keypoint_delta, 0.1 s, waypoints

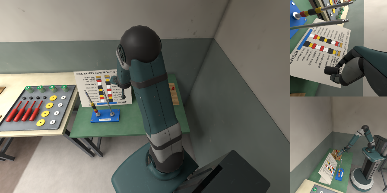R -162 636 621, 25 76 60, -93 0 38, 9, tips 15 29 124, 16 62 125, 6 45 65. Base. Head -36 52. Camera 1645, 0 78 62, 100 0 0

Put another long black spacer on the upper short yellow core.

R417450458478500509494500499t501508498i501494498m500500500 B500500500 E502500
